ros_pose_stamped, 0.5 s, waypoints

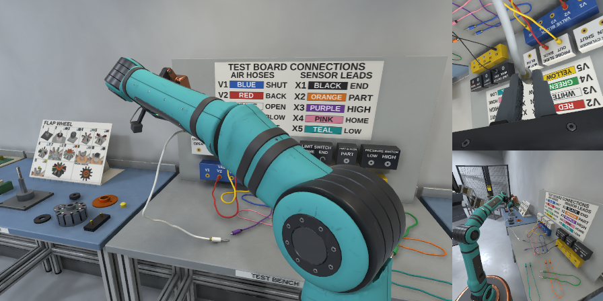R 594 393 368, 62 -44 -66, 58 82 0, 13. Base. Camera -167 163 563, 93 14 -33, 14 -99 -1
pose: {position: {x: 0.5939, y: 0.3927, z: 0.3681}, orientation: {x: 0.274, y: 0.868, z: -0.126, w: 0.394}}
gripper: {position: 0.0133}
base: {forward: 0.0000, left: 0.0000, turn_left: 0.000}

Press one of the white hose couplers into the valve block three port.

pose: {position: {x: 0.6044, y: 0.4307, z: 0.4430}, orientation: {x: 0.121, y: 0.901, z: -0.052, w: 0.414}}
gripper: {position: 0.0000}
